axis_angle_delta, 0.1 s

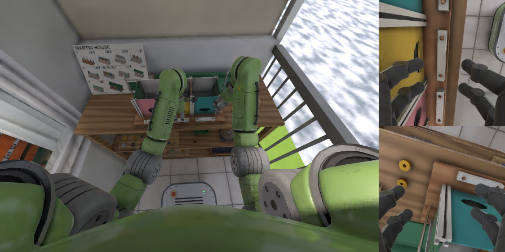R 512 -216 156, 18 -1 -98, -29 96 -6, 90, tips 19 -56 147, 18 50 147, -18 49 147, -18 -50 147. L 499 30 131, 19 -1 -98, -98 -1 -19, 48, tips 19 33 146, 18 -32 146, -18 -32 146, -18 32 147. Base. Camera 99 -4 676, 50 -3 -86, -5 -100 0

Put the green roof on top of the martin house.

right position: 2.0 0.6 2.8; rotation: -0.21 -0.37 0.90 7.7; gripper: 7.3; thumb: 0.0 0.8 0.0; index: 0.0 -1.1 0.0; middle: 0.0 -1.2 0.0; ring: 0.0 1.1 0.0
left position: 0.5 0.0 3.3; rotation: -0.88 -0.38 0.29 0.5; gripper: 5.0; thumb: 0.0 0.0 0.0; index: 0.0 -0.1 0.0; middle: 0.0 -0.1 0.0; ring: 0.0 0.0 0.0
base: 0.0 0.0 0.0
